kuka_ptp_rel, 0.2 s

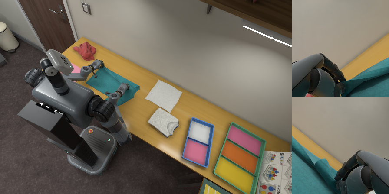R joints -8 31 -46 105 -58 -50 90, 494 -130 856, 53 -5 -85, 85 -8 53, 0, tips 16 46 120, 24 57 125, 6 58 124, -13 52 121. L joints 14 44 -51 90 -44 -33 99, 610 174 857, 52 -5 -85, -85 8 -53, 0, tips 18 -47 120, 25 -61 125, 6 -58 124, -13 -54 121. Torso joints 730. Base. Camera -229 -500 2115, 50 11 -86, 40 -91 11

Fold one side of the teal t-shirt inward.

R: PTP_REL {A1 -0.48, A2 0.18, A3 -0.06, A4 0.68, A5 -0.14, A6 -0.22, A7 -0.17}
R: GRIP(10.3)
R: SET_thumb({thumb_x -0.9, thumb_y -14.5, thumb_z 3.3})
R: SET_index({index_x 0.0, index_y 8.5, index_z 1.9})
R: SET_middle({middle_x 0.0, middle_y 4.2, middle_z 1.2})
R: SET_ring({ring_x -0.2, ring_y 3.2, ring_z -0.1})
L: PTP_REL {A1 -0.45, A2 0.44, A3 0.09, A4 0.85, A5 0.14, A6 -0.27, A7 -0.19}
L: GRIP(14.1)
L: SET_thumb({thumb_x -1.0, thumb_y 14.8, thumb_z 4.2})
L: SET_index({index_x 1.0, index_y -7.9, index_z 2.0})
L: SET_middle({middle_x 0.0, middle_y -4.1, middle_z 1.0})
L: SET_ring({ring_x -1.1, ring_y -2.5, ring_z -0.1})
